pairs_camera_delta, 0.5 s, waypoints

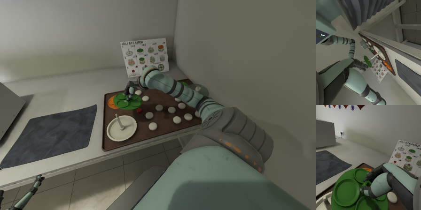R -160 -43 552, -48 75 45, -46 -65 60, 13, tips 14 27 104, 18 49 104, 2 55 106. L -422 252 323, -35 -53 78, -94 26 -24, 81, tips 13 10 103, 18 -89 104, 3 -90 105. Base. Head -44 47. Camera 1550, 0 -68 -73

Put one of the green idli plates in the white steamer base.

R: position x=-50 y=+60 z=-52 rotation rx=+0.2 ry=+0.6 rz=+0.8 grip=-13 thumb thumb_x=+0 thumb_y=+11 thumb_z=-3 index index_x=-1 index_y=-6 index_z=-1 middle middle_x=+1 middle_y=-9 middle_z=-3 | L: position x=-1 y=+0 z=+0 rotation rx=+0.0 ry=+0.0 rz=+0.0 thumb thumb_x=+0 thumb_y=+0 thumb_z=+0 index index_x=+0 index_y=+0 index_z=+0 middle middle_x=+0 middle_y=+0 middle_z=+0 | base forward=+0 left=+0 turn_left=+0.0
